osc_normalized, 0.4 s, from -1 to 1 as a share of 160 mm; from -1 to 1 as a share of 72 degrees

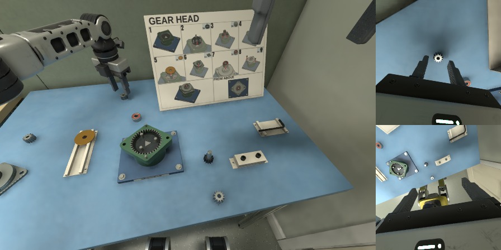R 311 -140 333, 0 0 -100, 0 -100 0, 110. L 608 252 45, 0 0 -100, -42 -91 0, 48. Base. Camera 118 -1 390, 66 0 -75, -1 -100 0

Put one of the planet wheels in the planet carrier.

[0.000, 0.000, 0.000, 0.000, 0.000, 0.000, -1.00, 0.017, -0.003, -0.093, 0.000, 0.000, 0.000, 0.13, 0.000, 0.000, 0.000]
